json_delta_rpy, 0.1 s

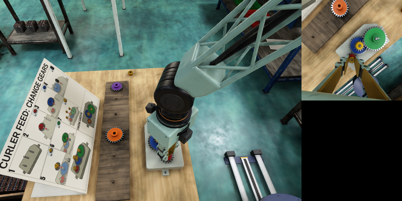R 735 -285 75, 0 0 -100, -76 -65 0, 25. Base. Camera 808 -12 719, -3 -62 -78, -100 6 -1

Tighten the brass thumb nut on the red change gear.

{"arm": {"grip": 0.12}}
